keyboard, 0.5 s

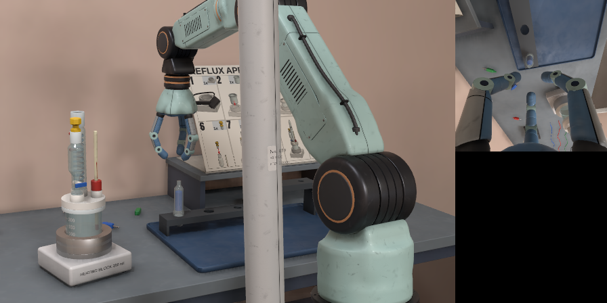R -110 322 1468, 0 100 0, -22 0 -97, 40, tips 0 -28 146, 24 14 147, -24 14 147. Base. Camera 1403, 1 21 98, 100 -3 0

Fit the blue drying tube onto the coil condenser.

> d5 f48 w4 e1 x1
